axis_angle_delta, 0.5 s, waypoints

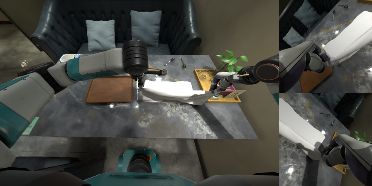R 378 -369 171, -22 0 -98, 98 -2 -22, 0, tips 17 44 120, 23 55 121, 6 51 121, -8 29 64, -17 30 57. L 394 -3 182, -21 3 -98, -97 8 21, 0, tips 16 -45 120, 24 -55 121, 6 -50 122, -8 -29 64, -18 -31 57. Camera 115 1 563, 53 1 -85, 2 -100 0

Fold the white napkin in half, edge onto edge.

right position: -2.6 0.2 -1.6; rotation: 0.12 0.90 0.41 3.1; thumb: -0.1 0.8 -0.3; index: -0.1 -0.6 -0.2; middle: 0.0 -0.3 -0.2; ring: 0.0 0.0 -0.1; little: 0.1 0.0 0.0
left position: -3.0 0.2 -1.8; rotation: 0.09 0.97 -0.24 3.0; thumb: 0.0 -0.9 -0.4; index: -0.2 0.7 -0.2; middle: 0.0 0.4 -0.2; ring: 0.0 0.0 -0.1; little: 0.1 0.0 0.1
